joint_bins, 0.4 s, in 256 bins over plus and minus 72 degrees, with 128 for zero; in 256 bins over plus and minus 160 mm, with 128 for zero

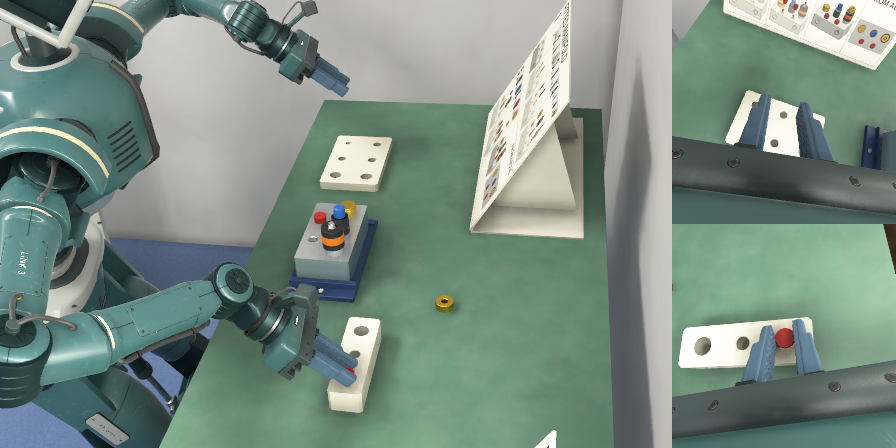R joints 59 87 -82 132 -154 53 76, 440 -360 913, 72 -8 -69, -12 -99 -1, 20. L joints 75 79 -72 135 -132 64 59, 469 274 1032, 76 -8 -64, -11 -99 0, 28. Torso joints 387. Base. Camera 460 -1263 1799, -1 82 -58, 100 -4 -8

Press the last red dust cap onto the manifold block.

137 123 139 140 143 150 124 22 128 128 128 128 128 128 128 64 128 128 128 128
